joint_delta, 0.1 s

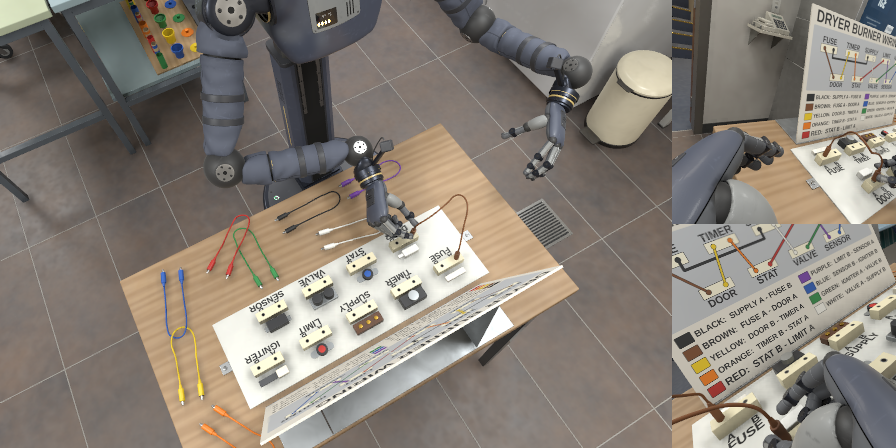R joints 33 29 -79 106 -31 -78 157, 542 -56 59, 70 49 -51, 61 -79 8, 11, tips 15 29 124, 15 65 125, 6 44 74, -10 40 66, -22 39 59. L joints 17 32 2 88 88 -74 -1, 539 236 139, -15 -79 -59, -96 25 -9, 96, tips 15 12 123, 21 -106 124, 4 -106 125, -13 -107 122, -28 -104 102. Torso joints 765. Camera 941 -442 1131, -42 20 -89, 51 86 -4

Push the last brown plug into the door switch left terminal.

R503496505501505499493499t500500500i500500500m500500499r500500500l500500500
